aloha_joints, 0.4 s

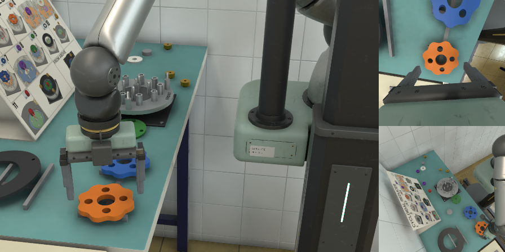R joints -97 49 43 98 -42 50 141, -287 430 55, 0 0 -100, 30 -95 0, 110. Torso joints 532. Camera -1028 182 614, 86 12 -49, 14 -99 1
[-1.699, 0.859, 0.744, 1.715, -0.736, 0.874, 2.467, 1.00, 0.532]

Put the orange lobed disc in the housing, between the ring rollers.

[-1.687, 0.883, 0.763, 1.714, -0.770, 0.872, 2.493, 1.00, 0.533]
